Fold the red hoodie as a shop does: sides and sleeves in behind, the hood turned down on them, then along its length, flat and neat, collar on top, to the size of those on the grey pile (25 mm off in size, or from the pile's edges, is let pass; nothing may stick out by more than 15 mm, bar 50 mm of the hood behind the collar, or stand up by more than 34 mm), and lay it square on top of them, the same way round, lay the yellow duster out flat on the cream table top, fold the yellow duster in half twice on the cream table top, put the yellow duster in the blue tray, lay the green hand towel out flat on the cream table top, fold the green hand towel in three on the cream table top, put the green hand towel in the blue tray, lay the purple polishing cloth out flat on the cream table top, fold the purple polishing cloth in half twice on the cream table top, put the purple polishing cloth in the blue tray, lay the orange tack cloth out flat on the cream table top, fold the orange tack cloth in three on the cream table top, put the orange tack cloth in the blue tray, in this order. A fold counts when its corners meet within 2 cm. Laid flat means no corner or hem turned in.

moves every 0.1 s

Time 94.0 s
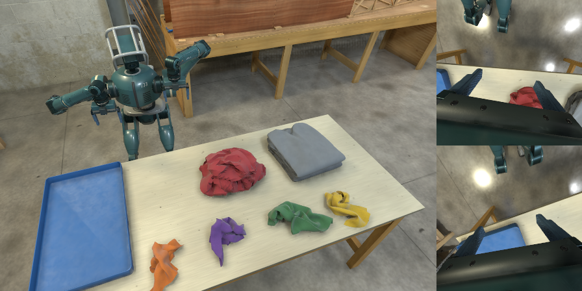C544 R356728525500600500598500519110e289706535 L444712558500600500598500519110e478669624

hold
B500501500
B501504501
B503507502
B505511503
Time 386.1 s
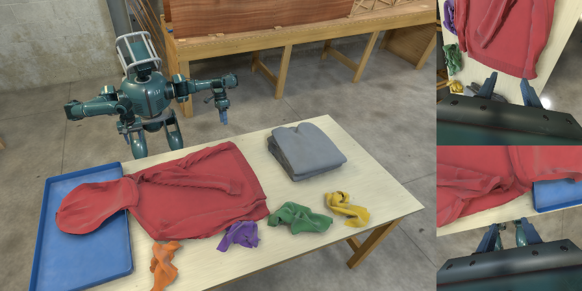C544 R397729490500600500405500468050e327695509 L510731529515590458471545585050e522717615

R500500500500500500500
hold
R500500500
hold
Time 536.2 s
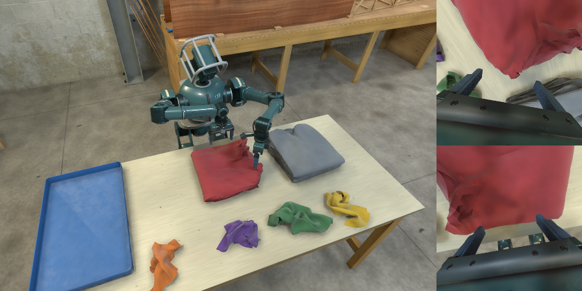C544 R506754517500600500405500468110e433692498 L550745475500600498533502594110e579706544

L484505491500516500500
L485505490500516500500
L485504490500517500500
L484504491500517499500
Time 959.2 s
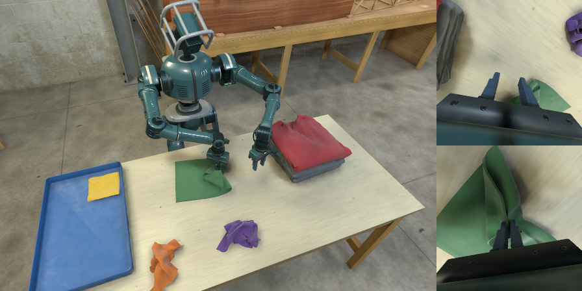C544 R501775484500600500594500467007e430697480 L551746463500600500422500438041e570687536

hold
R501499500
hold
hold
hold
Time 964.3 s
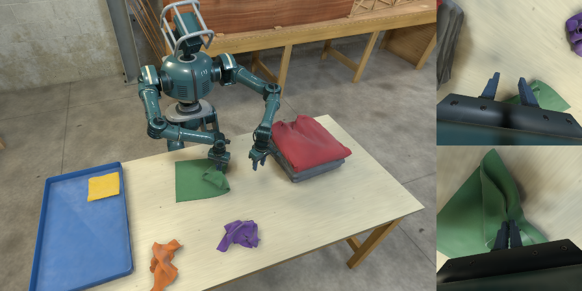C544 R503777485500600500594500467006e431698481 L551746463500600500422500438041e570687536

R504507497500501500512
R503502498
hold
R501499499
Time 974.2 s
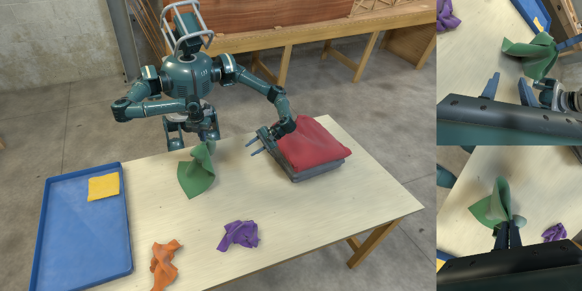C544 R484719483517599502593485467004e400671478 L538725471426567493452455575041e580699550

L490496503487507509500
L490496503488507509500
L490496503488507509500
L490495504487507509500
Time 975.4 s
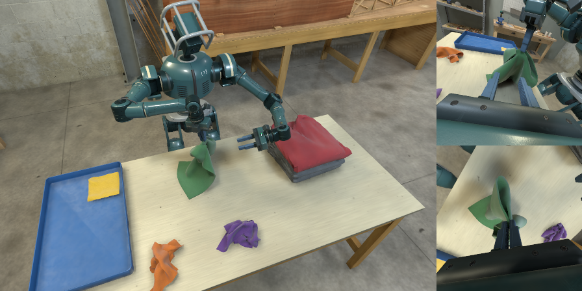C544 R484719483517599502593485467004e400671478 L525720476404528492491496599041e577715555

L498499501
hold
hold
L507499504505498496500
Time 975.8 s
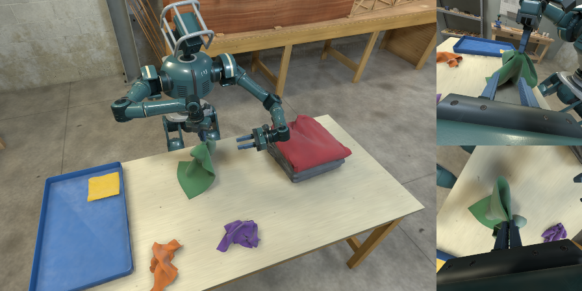C544 R484719483517599502593485467004e400671478 L524719476403525493493500600041e577715554

L514497508510496493500
L516496510511495492500
L516497509511495491500e512483510
L516497508510496491500
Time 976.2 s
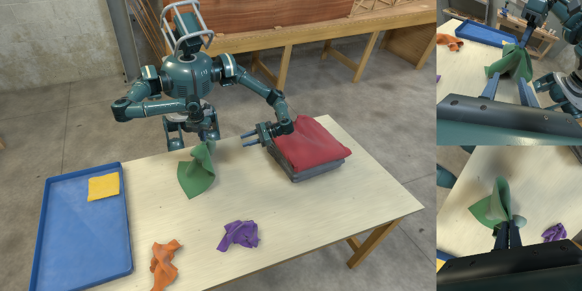C544 R484719483517599502593485467004e400671478 L531718480408537492485485598041e582709559

L516498509510496491500
L516498510511496491500
L516497510511495492500
L517497510511495491500
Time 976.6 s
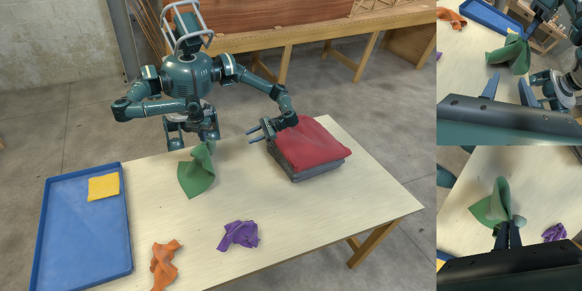C544 R484719483517599502593485467004e400671478 L538717484414550493475472593041e586703562

L516497509510496492500
L509497505506498495500
hold
hold
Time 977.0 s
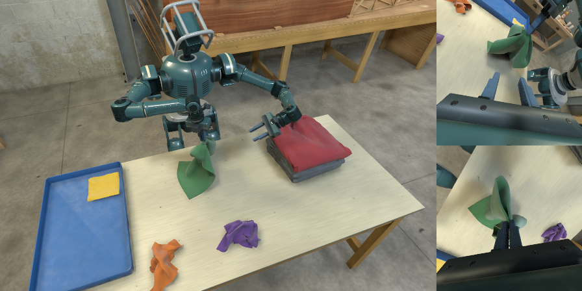C544 R484719483517599502593485467004e400671478 L542716487419558495469465588041e587700563

L500500500
R501501500 L501500501500499500500
R508508502500500501500 L506499506504497497500
R516517504500500502500 L511497512507494493500
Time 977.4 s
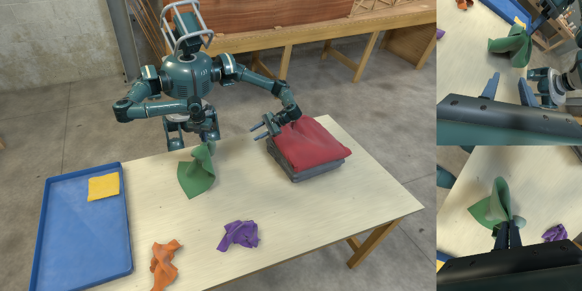C544 R486722484516599502593486467004e402672478 L544715488421561495465462586041e587699565

R520520505500500502500 L513497515508493491500
R521520505499500502500 L513497516509492490500
R520522505499500502500 L513497516509492491500
R519522504500500502500 L513497516508493491500
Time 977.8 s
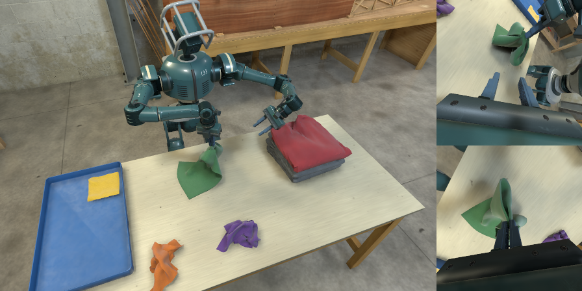C544 R495731486512599502594490467004e413675477 L550714496431572494450458575041e590695571

R518522503500500503500 L513496517508493491500
R518521502499500503500 L512497516508492491500
R519523503499500502500 L510498516508491491500
R519524504500500502500 L508500516507491492500
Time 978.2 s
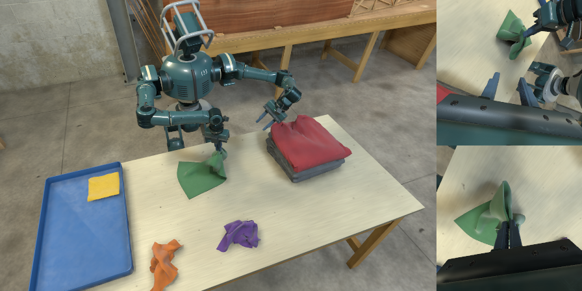C544 R504741487507600501594493467004e424680478 L554713503442581495435457563041e592691577

R519525504500500503500 L507500517506491492500
R519525503499500503500 L507500517506491491500
R519524503499500502500 L507500517506490491500
R519524503499500502500 L506500518506490492500
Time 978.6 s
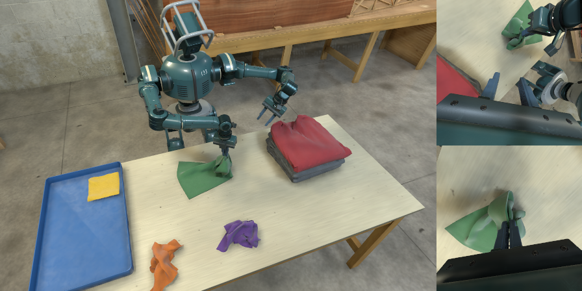C544 R512753489503600501594497467004e435685481 L557713511454589495421461548041e594688583

R519525503500500502500 L506501518507491492500
R519525503500500502500 L507501517507491491500
R518525503 L505500515505490491500
R517523503 L503500513504489492500
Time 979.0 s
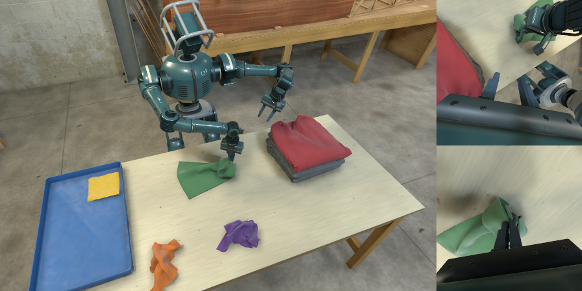C544 R520764491500600501594500467004e446692486 L560713518466594497410469532041e594686589

R517522502499500500500 L502500512504490492500
R516520502500500500531 L502500511504490492500
R511512502500500500500 L501500507503492493500
R505503501 L500500502502495496500
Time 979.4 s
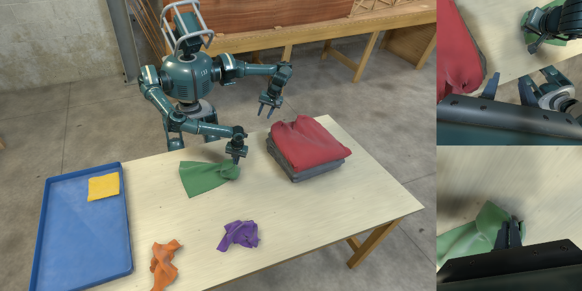C544 R526771492500600501594500467004e453697491 L560713522477597498404478517041e594685591

R502498500 L500500499501497497500
L500500499501497497500
R502498500 L500500500501497497500
R501495500500499500526 L499501500501496497500
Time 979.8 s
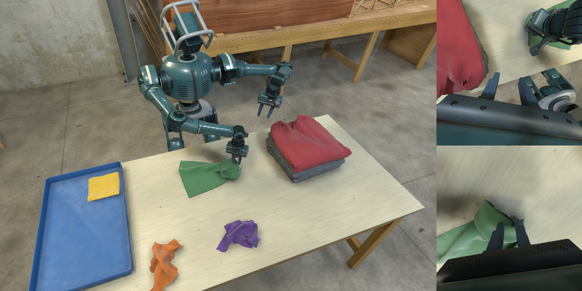C544 R527770491500600500594500467028e453697492 L560714522482598499402482512041e594685589

R497484496500497500500 L494504501501495497500
R492473492500494500500 L489506503501493497500
R489468490500492500500 L487507503501492497500
R489469490500492500500 L487507503501493498500
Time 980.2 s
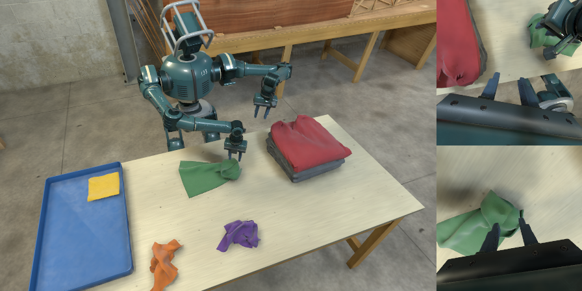C544 R523758488500600500597500476040e450691488 L556716523486599499401487501041e594685588

R489468490500493500500 L487508504502493498500
R488470490500493500500 L486508504502493497500
R479483486500493501500 L479509501501494497500e499498488
R470497481500493501500 L472510498500495498500
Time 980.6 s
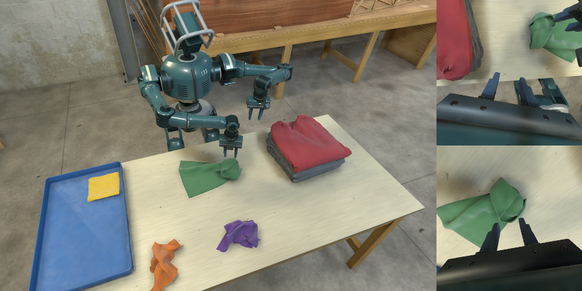C544 R515748482500600500599500487040e442684484 L548720524491600500401491491041e594685585

R466504478501493500500 L468511497500496498500
R466506479501492500500 L468512499500496498500
R466505480500492500500 L469511499500496499500
R466505480500493500500 L469510499500496499500
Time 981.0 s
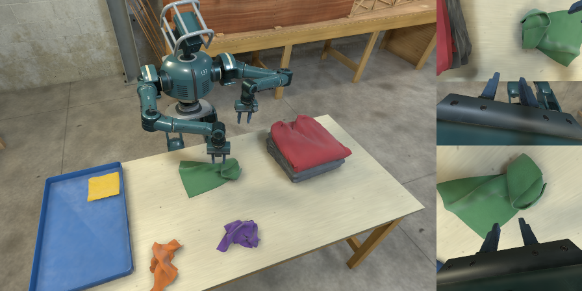C544 R500750473501600500600499499040e428685479 L534725523493600499401493485041e592687574

R467505479500493501500 L469511499501496498500
R467504479500493501500 L469511499501496498500e489502469
R467503479500493500500e471498497 L469511499500496499500
R467502480500493500500 L469510499500496499500
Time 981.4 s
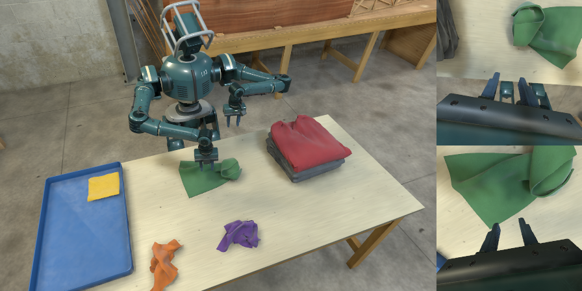C544 R486752463500600500599500510040e414685476 L520730522496600499402496478041e587688560

R466502480500493500500 L468511499500496498500
R466503479500493500500 L468512498500496498500
R466502478500492500500 L468512498501496498500
R470502481500493501500 L471510498500496499500
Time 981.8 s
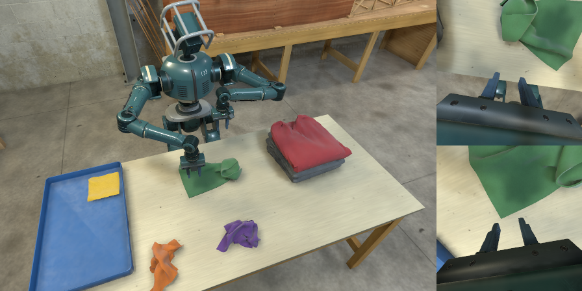C544 R471753453500600500598500522040e401685477 L505735521500600500404500472041e578690545

R482501489500496501500 L483506499
R494501496 L495502500500499500500
hold
R501500500
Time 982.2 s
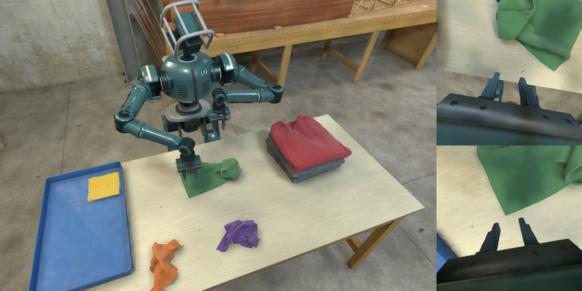C544 R468753452500600500597500524040e398685477 L503736521500600500404500471041e574691541

R500500500500500500505 L498501499500501500505
R500504499500499499500 L488507497500503500500
R499509498500498499497 L477514495500504499497
R498511497500497499500 L470517494500504499500
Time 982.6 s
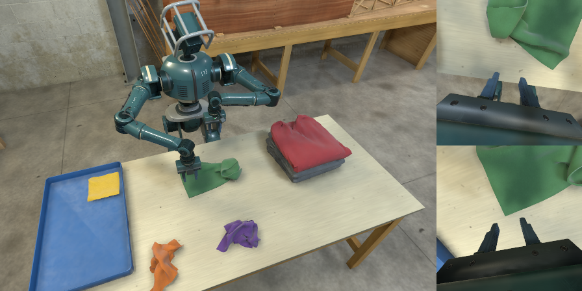C544 R467756451501600501597499526042e398686477 L496740519501600500403501475043e570693536

R498510496500497499500 L469517493500504499500
R499510497500497499500 L470517493500505499500
R499510497500497500500 L471517494500505499500
R498510497500497500500 L470516494500505500500
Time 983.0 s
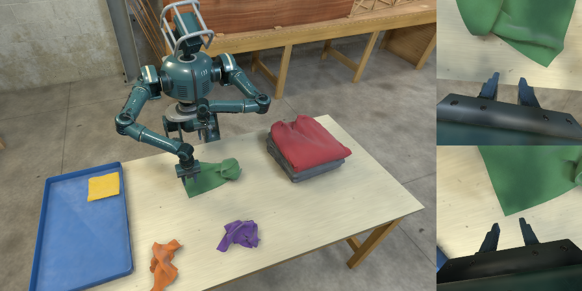C544 R467760449501600501595498531042e398689477 L482748516503600501402503482043e557697527

R499509498500497499500 L468516494500505500500
R498509498500497499500 L467517495500504499500
R498509497500497499500 L469518495500504499500
R498510498500497499500 L473519493500504499500
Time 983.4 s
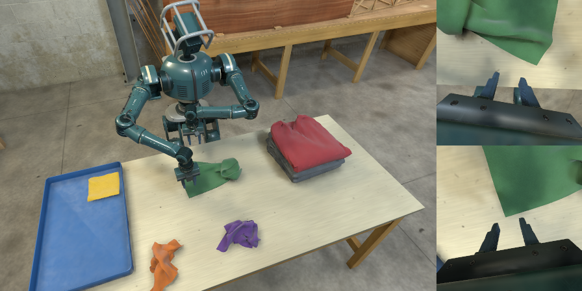C544 R466764448503600501594497535042e398691477 L468756513504600501401504489043e542701521

R498510500500498499500 L478520491499504500500
R498511501501498499500 L479520490499504500500
R499512501501498499500 L479520491500504499500
R499511501500498499500 L479520491500504499500
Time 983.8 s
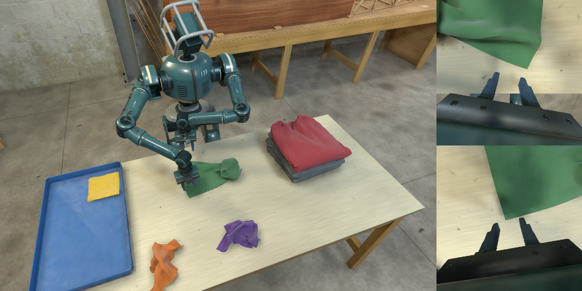C544 R466769449504600502592495538042e397694478 L460764509506600501400506494043e531705519

R498511501500497499500 L478520490500504500500
R498511502 L478520491500504500500
R499512501500498499500 L480520491500504499500
R500516501 L488520494
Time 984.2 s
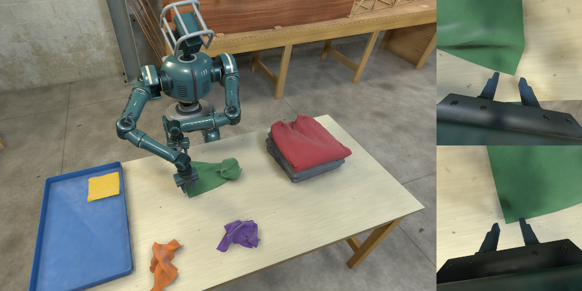C544 R465775449506600502591494541042e397696478 L450774505507600501400507501043e520709519

R501520501 L496522498
R501522500 L501522499
R500521499 L501520500
R500513500 L501512500
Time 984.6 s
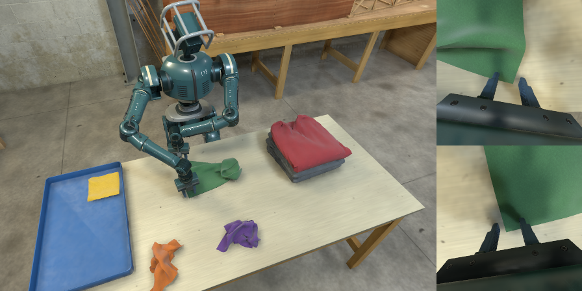C544 R465784449506600503591494542042e399701479 L450783505507600501400507501043e518713520

hold
L500500500
R500500500
L500500500
R500501500 L500501500
R500502500 L500502500
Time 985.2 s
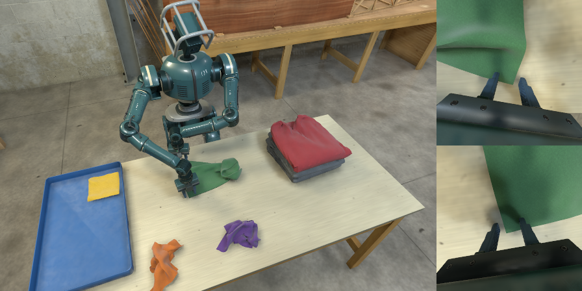C544 R465784449506600502591494541042e399702479 L450784505507600501400507501043e518714520

L500502500
R500502500 L500503500
L501503500
R500503500 L501503500
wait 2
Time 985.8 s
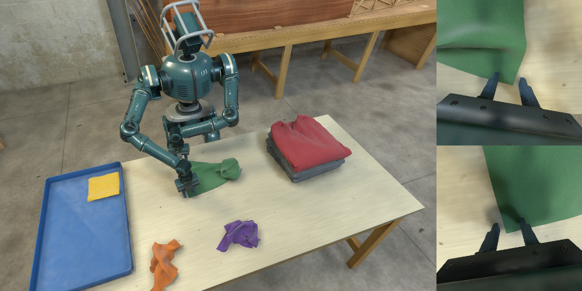C544 R465784449506600502591494541042e399702479 L450784505507600500400507501042e518714521

hold
R501503500500500500495 L501503500500500500495
R502503501 L502502500
R502503501500500500493 L503502500500500500491
R502502501 L504502500
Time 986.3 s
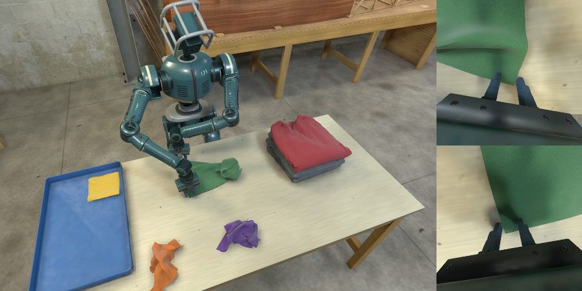C544 R466784450506600502591493542032e400702479 L450784505507600500400507501033e518714521

R502503501500500501494 L504502500501500500494
R503503501 L504503500
R502503501500500500495 L503503500500500500495
R502503501 L504502500
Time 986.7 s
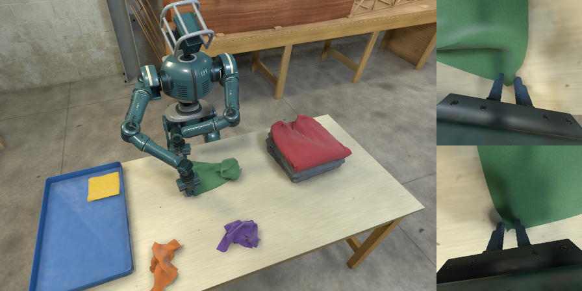C544 R467784450506600502591493542022e400702479 L452784505507600500400507501023e519714520

R502503501500500500495 L503502500500500500495
L503503499
R502503501501500501495 L503503500501500500494
R503503502 L504502500
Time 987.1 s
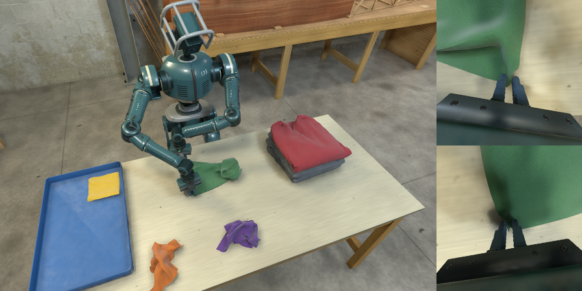C544 R468784450506600503591493542013e401702479 L453784505507600500400507501013e520714520

R502503501500500500497 L503503500500500500497
R503503502 L504503500
R502503502500500500497 L504502500500500500497
R503503502 L505502500
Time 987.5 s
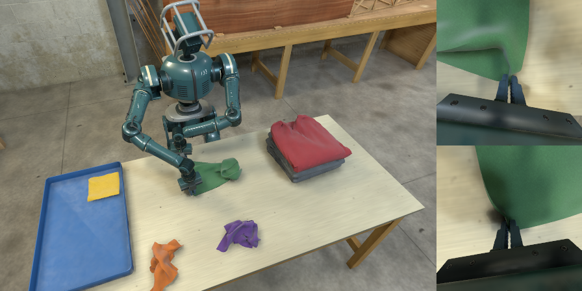C544 R469784451506600503591493542006e402702479 L454784505507600500400507501007e521713520

R502503501 L504503500
hold
R501503501
hold
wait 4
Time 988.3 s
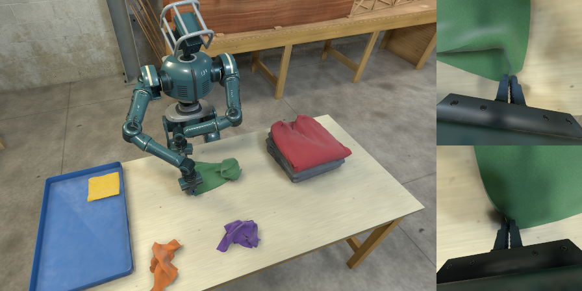C544 R469784451506600502591493542005e402702479 L454784505507600500400507501006e522713521

R503492501500503502500 L504492500501496501500
R505481502499506504500 L506481501501492503500
R506475501499506504500 L506475501500491505500
R505476501499506504500 L506476501500492504500
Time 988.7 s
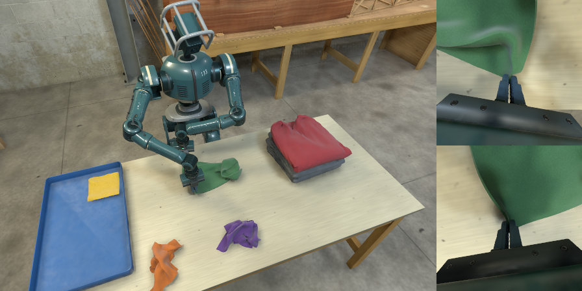C544 R471777452502600501593498536004e404699478 L456777505503600501400503492006e527711520

R503485501 L504486501500496502500
R501495500500501501500 L501496500
L499500500500500500500
hold
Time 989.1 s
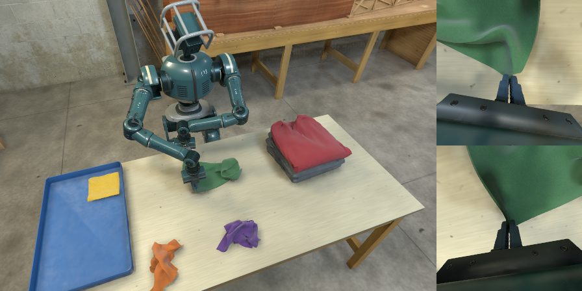C544 R472773452500600501595500532004e405696477 L457773505501600501401501488006e530710520

hold
R503489501501504500500 L509488502499501500500
R505478502501508500500 L517476505
R507473502501508500500 L520472506498501500500
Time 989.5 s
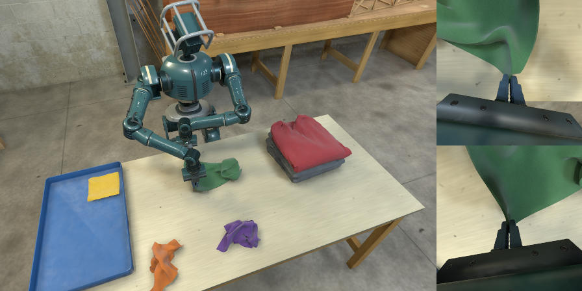C544 R473768452500600501596500527004e405694477 L461768506501600499401501489006e534707520

R507473502502508501500 L520473506498502500500
R508472502502509501500 L519472505499502500500
R507473501501509500500 L520472505499501500500
R507472501501508500500 L519471505498501500500
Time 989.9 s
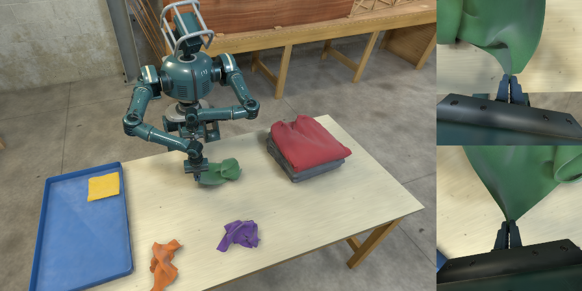C544 R476758453499600504599500515004e407689476 L469757508500600497400500491006e544700521

R507472501502508500500 L519472504499502499500
R505473500502509499500 L520475502499505498500
R503474500501509497500 L520476501499508497500
R502476501500509496500 L520476500499509496500
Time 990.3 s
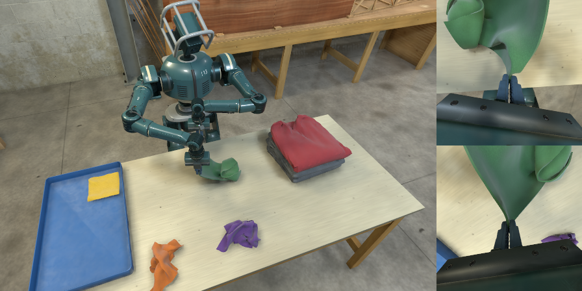C544 R479744453502600506600498500004e407684476 L479744510502600494400502499006e551693524

R503477501500509496500 L521476499499509496500
R504476500501509497500 L521475499499509496500
R503476500501509497500 L521475499499509496500
R502475501500509496500 L521475500499509496500e516471510
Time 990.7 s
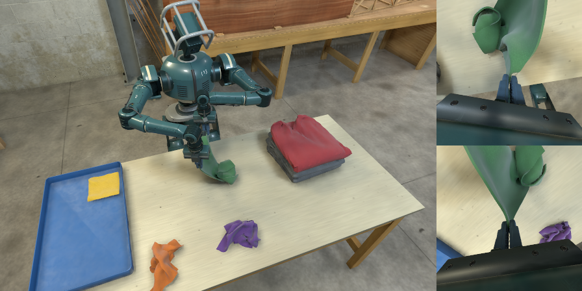C544 R480735454508600506599493488004e405680477 L487734510507599492401507511006e558685527

R502476502500509496500e493487502 L521475500499509496500
R503475501501508496500 L521475501499509497500
R504475500501509496500 L521475500499509497500e515475514
R500476500500510496500 L519475495498510496500e511469514
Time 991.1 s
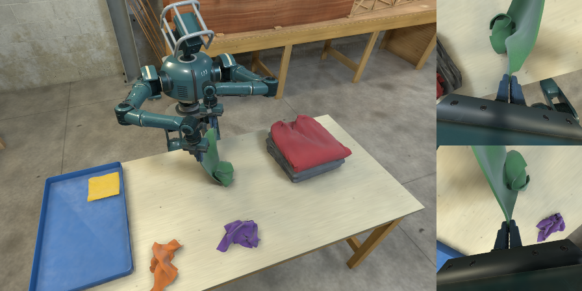C544 R481722454515599505595487473004e402674477 L497721510511599488404513526006e565674532

R495476500498511496500 L516475491498511495500
R493476500498511496500 L514475489498511496500e505481511
R494475500498511496500 L514475487498511496500e505476513
R495476501498511497500 L514476488498511496500
